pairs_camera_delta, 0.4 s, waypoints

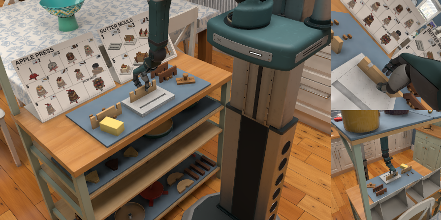R -107 -108 1662, 9 79 60, -74 -35 58, 34, tips 15 22 124, 22 71 125, 4 71 125. Base. Camera 961, -4 -81 -59

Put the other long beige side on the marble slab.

position x=+3 y=-26 z=-25 rotation rx=-0.5 ry=+1.1 rz=+3.4 thumb thumb_x=+0 thumb_y=+0 thumb_z=+0 index index_x=+0 index_y=+0 index_z=+0 middle middle_x=+0 middle_y=+0 middle_z=+0 | base forward=+0 left=+0 turn_left=+0.0
